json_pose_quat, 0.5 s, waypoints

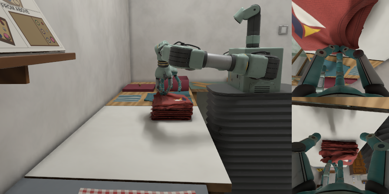R 426 -199 119, -1 37 -93, -88 44 19, 110, tips 0 -63 147, 55 32 147, -54 31 146. L 473 -63 124, 1 -19 -98, 81 58 -11, 3, tips 0 7 148, 9 -6 148, -8 -7 148. Base. Camera 494 1299 368, 5 -98 -20, -100 -5 -2
{"right": {"position": [0.426, -0.199, 0.119], "rotation": [0.092, -0.501, 0.845, 0.165], "gripper": 0.110, "thumb": [0.000, -0.063, 0.147], "index": [0.055, 0.032, 0.147], "middle": [-0.054, 0.031, 0.146]}, "left": {"position": [0.473, -0.063, 0.124], "rotation": [0.049, 0.450, 0.888, -0.084], "gripper": 0.003, "thumb": [0.000, 0.007, 0.148], "index": [0.009, -0.006, 0.148], "middle": [-0.008, -0.007, 0.148]}, "base": [0.000, 0.000, 0.000]}

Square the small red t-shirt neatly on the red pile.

{"right": {"rotation": [0.088, -0.501, 0.846, 0.160], "gripper": 0.109, "thumb": [0.000, -0.063, 0.146], "index": [0.055, 0.031, 0.147], "middle": [-0.055, 0.031, 0.146]}, "left": {"position": [0.477, -0.074, 0.108], "rotation": [0.025, 0.452, 0.891, -0.041], "gripper": 0.001, "thumb": [0.000, -0.007, 0.141], "index": [-0.007, 0.004, 0.138], "middle": [0.009, 0.005, 0.137]}}
